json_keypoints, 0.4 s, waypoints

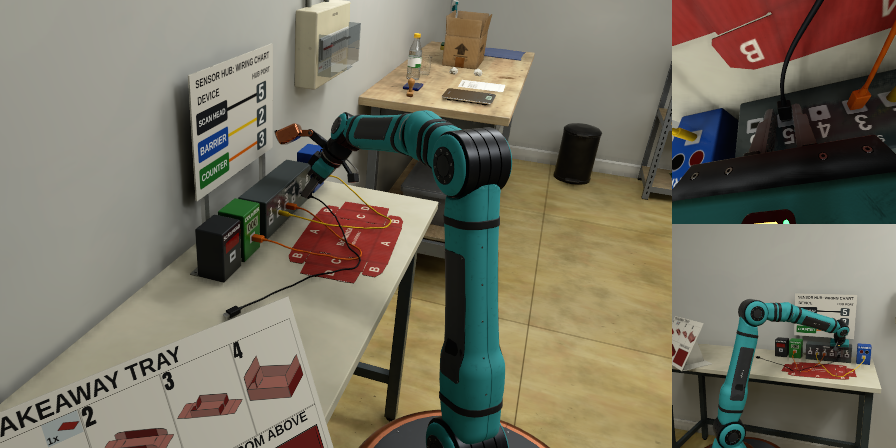R -75 -742 59, 26 -44 -86, 86 51 0, 23. Base. Camera 893 516 767, -58 -68 -45, -77 63 5
{"arm": {"points": [-106.8, -689.7, 162.6, -93.9, -753.3, 59.4, -57.0, -731.4, 59.4]}, "base": [0.0, 0.0, 0.000]}

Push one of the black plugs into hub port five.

{"arm": {"points": [-107.4, -687.4, 161.6, -84.8, -745.3, 58.4, -67.6, -735.1, 58.4]}}
